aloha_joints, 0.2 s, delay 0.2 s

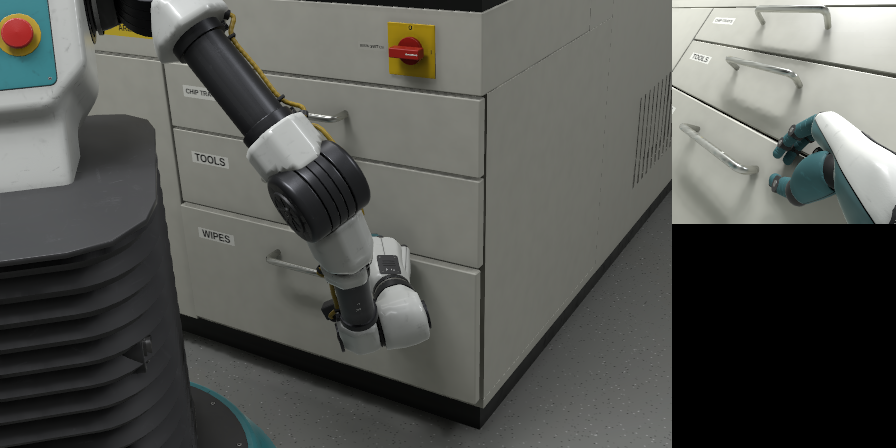R joints -15 30 69 27 65 18, 291 -466 345, 83 5 -55, 55 -15 82, 18, tips 15 31 125, 24 63 125, 6 63 125, -10 40 66, -22 39 60. Torso joints 19. Camera -1017 -198 1030, 90 -15 -41, -19 -98 -6
[-0.255, 0.519, 1.205, 0.463, 1.134, 0.317, 0.18, 0.015, 0.031, 0.125, 0.024, 0.063, 0.125, 0.006, 0.063, 0.125, -0.010, 0.040, 0.066, -0.022, 0.039, 0.060, 0.019]

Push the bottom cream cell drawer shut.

[-0.237, 0.529, 1.189, 0.463, 1.128, 0.329, 0.20, 0.015, 0.031, 0.125, 0.024, 0.063, 0.126, 0.006, 0.068, 0.126, -0.010, 0.041, 0.065, -0.021, 0.039, 0.059, 0.019]
